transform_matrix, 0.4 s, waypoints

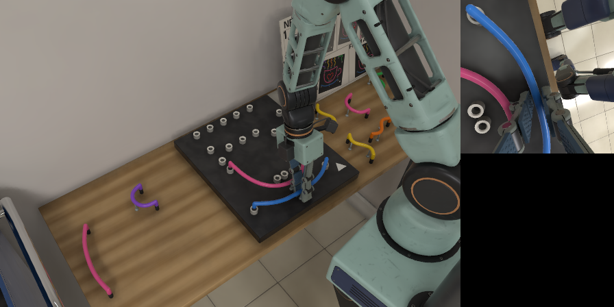R 303 -32 819, -23 3 -97, -96 13 23, 16. Base. Camera -51 547 1695, 48 -46 -75, -69 -72 0
matrix: -0.130 -0.965 -0.229 0.303 -0.992 0.126 0.031 -0.032 -0.001 0.231 -0.973 0.819; gripper: 0.016
base: 0.000 0.000 0.000

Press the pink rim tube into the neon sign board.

matrix: -0.130 -0.963 -0.237 0.305 -0.992 0.126 0.030 -0.032 0.001 0.239 -0.971 0.825; gripper: 0.017
